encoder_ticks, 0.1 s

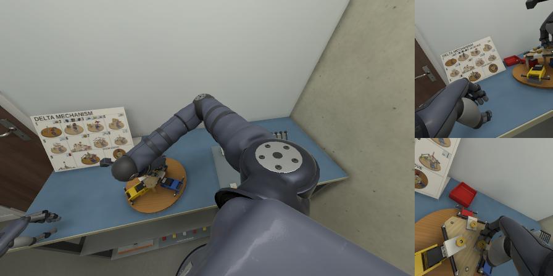R joints 78 37 -101 114 53 -109 146, 464 -201 125, 0 0 -100, 39 -92 0, 12, tips 8 33 123, 25 58 124, 5 62 125, -9 41 57, -22 41 51. L joints 36 31 -31 73 90 -56 -39, 613 144 100, -1 -47 -88, -68 65 -34, 20, tips 15 -30 124, 21 -64 126, 4 -64 125, -12 -65 122, -27 -67 110. Torso joints 804. Base. Head -55 46. Camera 97 -66 667, 40 -58 -72, -82 -57 0
2933,2464,900,3348,2654,806,3711,12,8,33,123,25,58,124,5,62,125,-9,41,57,-22,41,51,2452,2397,1693,2876,3078,1416,1601,20,15,-30,124,21,-64,126,4,-64,125,-12,-65,122,-27,-67,110,804,0,0,2048,1417,2568

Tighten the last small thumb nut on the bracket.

2934,2467,899,3350,2654,808,3709,17,8,30,123,25,61,124,5,66,125,-9,42,57,-22,42,51,2452,2397,1693,2877,3077,1417,1601,19,15,-30,124,21,-64,126,4,-64,125,-12,-65,122,-27,-68,110,804,0,0,2048,1417,2568
